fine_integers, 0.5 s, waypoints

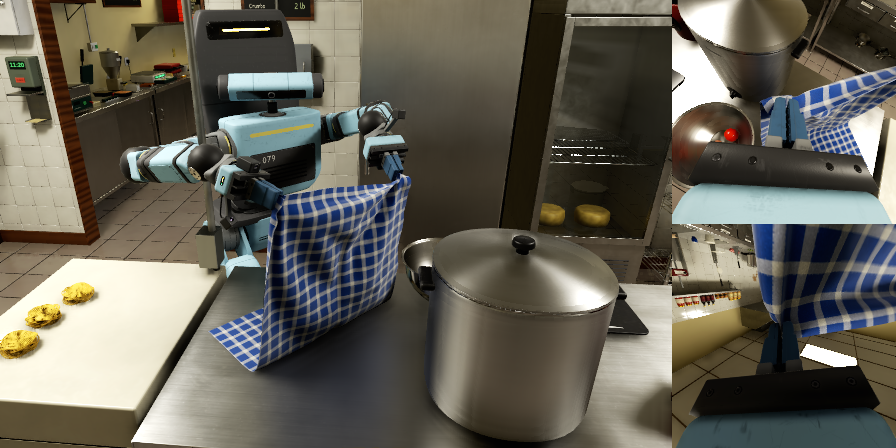R 881 -521 425, 92 30 -25, -36 90 -25, 2. L 854 -159 395, 82 -32 -47, -36 -93 0, 3. Camera 1634 -985 757, -71 58 -40, 64 77 0
88127,-52147,42546,-5184,17480,442,245,85358,-15889,39507,24932,-4691,15056,253

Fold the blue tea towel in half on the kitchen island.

93626,-52072,37168,-2902,16584,975,0,90256,-15694,34118,23069,-5207,16522,407
